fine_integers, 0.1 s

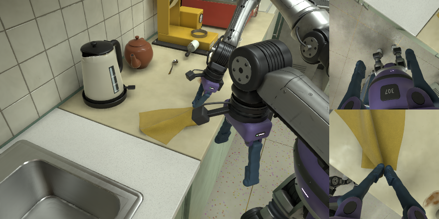R 339 -433 51, 33 -10 -94, -29 -96 0, 1. L 443 -40 224, 0 0 -100, 0 -100 0, 100. Camera 687 244 623, -25 -74 -62, -95 31 0
33941,-43265,5109,30074,-4463,5293,135,44321,-4036,22413,31415,10,-2,10000

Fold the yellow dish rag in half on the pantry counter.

33714,-45395,4010,30082,-4468,5295,10,44322,-4037,22415,31417,13,0,10000
